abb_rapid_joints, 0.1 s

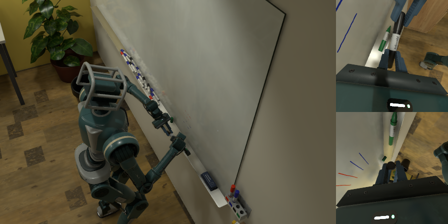R joints 12 9 -6 118 48 -95 85, 438 -87 886, 30 66 -68, -74 -29 -61, 23. L joints 60 39 -82 116 -127 50 -5, 431 0 862, 31 -58 -75, -95 -18 -26, 18. Torso joints 375. Base. Camera -232 -1250 2519, 32 62 -72, 90 -44 2
T_ROB_R: MoveAbsJ [12.4,8.8,-6.4,118.4,48.5,-95.2,85.4], vmax, fine, tool0;
T_ROB_R: g_MoveTo 22.8;
T_ROB_L: MoveAbsJ [60.2,38.6,-81.7,115.5,-126.8,50.1,-5.3], vmax, fine, tool0;
T_ROB_L: g_MoveTo 18.0;
Set_torso [374.6];
Set_base [0.0,0.0,0.0];

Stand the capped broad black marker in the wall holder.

T_ROB_R: MoveAbsJ [12.4,8.8,-6.2,118.3,48.7,-95.1,85.4], vmax, fine, tool0;
T_ROB_R: g_MoveTo 0.0;
T_ROB_L: g_MoveTo 32.0;
